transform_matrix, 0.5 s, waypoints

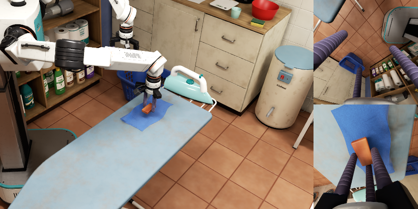R 654 -342 931, -1 0 -100, -97 26 1, 41. L 550 -39 1013, 0 0 -100, -97 -24 0, 116. Camera 438 -1563 1950, 15 76 -63, 99 -13 8
right matrix: -0.256 -0.967 -0.007 0.654 -0.967 0.256 -0.004 -0.342 0.005 0.006 -1.000 0.931; gripper: 0.041
left matrix: 0.244 -0.970 0.001 0.550 -0.970 -0.244 -0.004 -0.039 0.004 0.000 -1.000 1.013; gripper: 0.116

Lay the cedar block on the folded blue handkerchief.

right matrix: -0.256 -0.967 -0.001 0.666 -0.967 0.256 0.001 -0.322 0.000 0.002 -1.000 0.897; gripper: 0.028
left matrix: 0.245 -0.970 0.000 0.550 -0.970 -0.245 -0.004 -0.040 0.004 0.001 -1.000 1.013
